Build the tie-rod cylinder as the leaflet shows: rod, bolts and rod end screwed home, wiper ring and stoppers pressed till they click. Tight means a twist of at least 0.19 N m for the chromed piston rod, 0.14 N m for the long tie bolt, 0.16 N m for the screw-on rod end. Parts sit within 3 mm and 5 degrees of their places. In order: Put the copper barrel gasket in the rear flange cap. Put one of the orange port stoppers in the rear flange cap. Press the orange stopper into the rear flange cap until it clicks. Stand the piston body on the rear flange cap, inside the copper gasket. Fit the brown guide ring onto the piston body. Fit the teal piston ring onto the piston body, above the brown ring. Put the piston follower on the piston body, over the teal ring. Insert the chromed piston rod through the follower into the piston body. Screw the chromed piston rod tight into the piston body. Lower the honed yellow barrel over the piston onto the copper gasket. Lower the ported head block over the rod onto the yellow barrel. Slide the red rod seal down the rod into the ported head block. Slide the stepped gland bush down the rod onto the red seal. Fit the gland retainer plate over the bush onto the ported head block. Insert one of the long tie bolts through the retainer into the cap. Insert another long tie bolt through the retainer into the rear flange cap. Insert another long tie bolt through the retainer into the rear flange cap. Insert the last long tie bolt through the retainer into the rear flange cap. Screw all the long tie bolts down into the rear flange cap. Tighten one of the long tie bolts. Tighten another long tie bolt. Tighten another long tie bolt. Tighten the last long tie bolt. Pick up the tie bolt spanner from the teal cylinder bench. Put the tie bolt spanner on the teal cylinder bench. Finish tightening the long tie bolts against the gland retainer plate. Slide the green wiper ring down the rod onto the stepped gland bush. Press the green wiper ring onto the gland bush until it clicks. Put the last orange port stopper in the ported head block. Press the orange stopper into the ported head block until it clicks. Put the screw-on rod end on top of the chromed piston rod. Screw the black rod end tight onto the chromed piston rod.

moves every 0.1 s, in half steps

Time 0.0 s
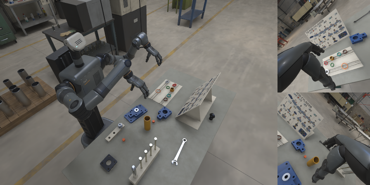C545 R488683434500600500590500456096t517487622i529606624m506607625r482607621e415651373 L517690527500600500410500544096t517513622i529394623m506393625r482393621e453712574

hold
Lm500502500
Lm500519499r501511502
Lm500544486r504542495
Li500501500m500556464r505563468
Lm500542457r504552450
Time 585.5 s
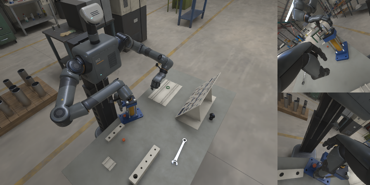C545 R450709430492600496461500592088t517495624i528599625m506599624r483600621e392655366 L517717476484596478559527576013t517475623i525433625m506456574r487460567e489681574

R512508522
R543510520
R573506529
R593500537
R605498537r500495501e603512529
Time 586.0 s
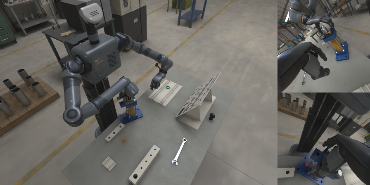C545 R462711439491600497460499592090t517495624i528599625m506604624r483601621e407662370 L516717476484596478559527576013t517475623i525433625m506456574r487460567e489681574

R607500538m500494501
R609500536m500498500
R567500530i500498500
R499498515
R439500491i499494501
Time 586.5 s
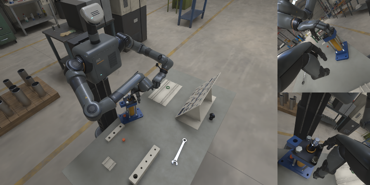C545 R479711448491600497460499592088t517495624i528600624m506599624r483599621e425663378 L517717476483596478559528576013t517475623i525433625m506456574r487460567e489680574

R406500469 L495498497
R396498457i500499500
R399500454i500501500
R421500458
R452500464
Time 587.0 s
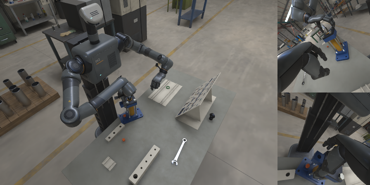C545 R456711438492600497461500592087t517495624i528598625m506599624r483599621e399660368 L517717476484596478559527576013t517475623i525433625m506456574r487460567e489681573

R500500482
R553500510r500499500e556506507
R592500533
R609500538
R612500539
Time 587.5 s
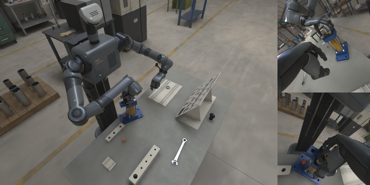C545 R467711441491600497459499591091t517495624i529605623m506600624r483601621e413662372 L516717476484596478559527576013t517475623i525433625m506456574r487460567e489681574

R609500538i499494502
R583500529
R543500514
R513500502i499493501
Ri500498500
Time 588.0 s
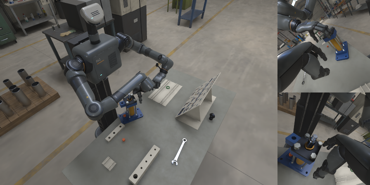C545 R484711447491600497460499592087t517495624i528598625m506599624r483599621e428663379 L517717476484596478559527576013t517475623i525433625m506456574r487460567e489681574

Ri500501500
R498500500
Ri500501500
hold
R500500502
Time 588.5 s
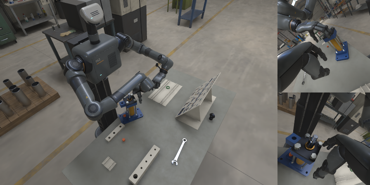C545 R483711447492600497461500592088t517495624i528599625m506599624r483599621e428663379 L517717476484596478559527576013t517475623i525433625m506456574r487460567e489681574

hold
hold
hold
R469500500
R436500498
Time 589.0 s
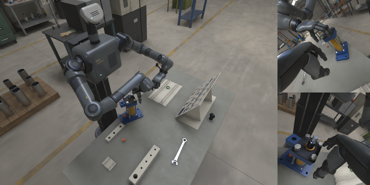C545 R481711448492600497461500592088t517495624i528599625m506599624r483599621e426663378 L517717476484596478559528576013t517475623i525433625m506456574r487460567e489681574

R413500482
R401500462i500499500e408486459
R397500455
R404500456
R433500460
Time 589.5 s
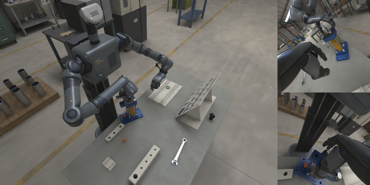C545 R456711439493600497461500592088t517495624i528599625m506599624r483599621e401660368 L517717476484596478559527576013t517475623i525433625m506456574r487460567e489681574

R472500471
R528502497
R576502524
R605500537
R610500540
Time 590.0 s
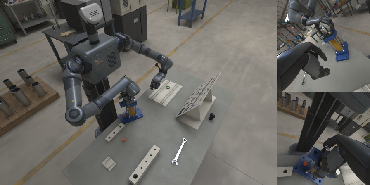C545 R464711440491600497460499591091t517495624i529602624m506602624r483600621e410662371 L516717476484596478559527576013t517475623i525433625m506456574r487460567e489681574

R608498540
R594500535i500496501
R533500522i500499500m500494501
R468500504i499494502e473498485
R419500481i500496501e430492463
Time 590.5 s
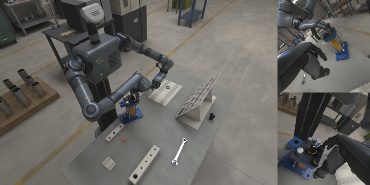C545 R477711448491600497460500592088t517495624i528600625m506599625r483599621e423663377 L517717476483596478559528576013t517475623i525433625m506456574r487460567e489681574

R399498463
R396498455i500500499m500501500
R406500457i500501500
R435502462
R474500470
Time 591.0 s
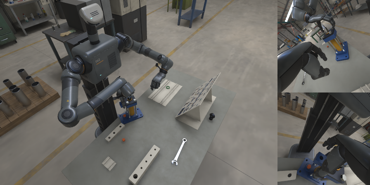C545 R453711436493600497461500592088t517495624i528599625m506599625r483600621e397659368 L517717476484596478559527576013t517475623i525433625m506456574r487460567e489681573

R528500497
R576500524
R605500539
R610500542m500498500
R608500540m500496500 L504502501
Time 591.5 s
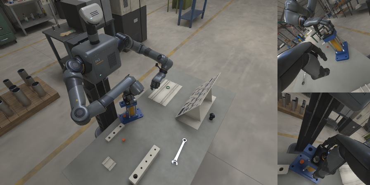C545 R470711442491600497459499591090t517495624i529602624m506600625r482603620e416663373 L517717476484596478559527576013t517475623i525433625m506456574r487460567e489681574

R594500535m500499500e585498538
R533500522m500494501
R468500504i499494501
R419500481i499495501 L497500496
R399498463i500498500
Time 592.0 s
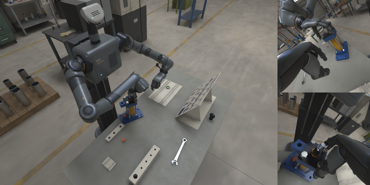C545 R472711446491600497460500592087t517495624i528598625m506599625r483599621e418663374 L517717476483596478559528576013t517475623i525433625m506456574r487460567e489681574

R398500457i500501500
R406500457i500501500m500501500
R435500462 L502500502
R474500470 L503500504
R528500497
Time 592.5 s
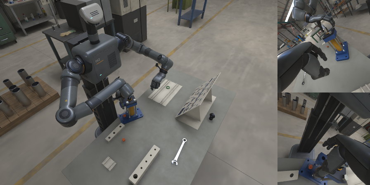C545 R452711435492600497461500592088t517495624i528599625m506599625r483600621e396658367 L517717476484596478559527576013t517475623i525433625m506456574r487460567e489681573

R574500524
R603500539
R610500542m500498500
R610500540e601504537
R594500535
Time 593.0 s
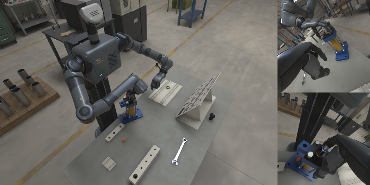C545 R475711445491600497459499591091t517495624i528599625m506604624r483600621e421662375 L517717476484596478559527576013t517475623i525433625m506456574r487460567e489681574

R533500522m500494500 L500500498
R468498504
R419500481i499495501
R399500465i500498500 L495498497
R398500457m500501500
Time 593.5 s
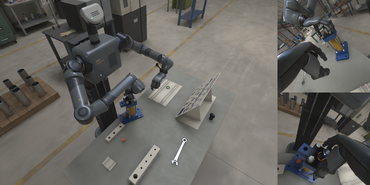C545 R466711443492600497461500592087t517495624i528598625m506598624r483599621e413662372 L517717476484596478559527576013t517475623i525433625m506456574r487460567e489681574

R406500457i500501500
R435500462
R474500470
R528500497 L500500502
R574500524
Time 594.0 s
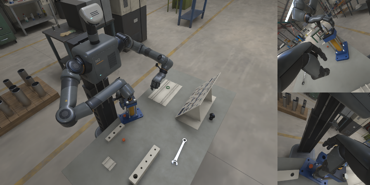C545 R454711436492600497460499592088t517495624i528599625m506599624r482602621e399659368 L516717476484596478559527576013t517475623i525433625m506456574r487460567e489681574

R603500537e605516526
R603500537
R568500524m500497500
R528500507m500499500
hold
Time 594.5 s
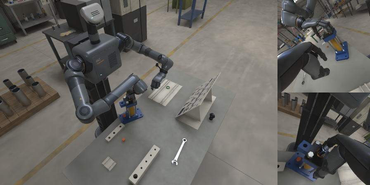C545 R472711443491600497460499591090t517495624i528599625m506603624r483600621e418662374 L517717476484596478559528576013t517475623i525433625m506456574r487460567e489681574

Rm500495501
R510500500m500494501 L502500498
R545500514
R579498527m500493501
R574496526m500490501 L502502502
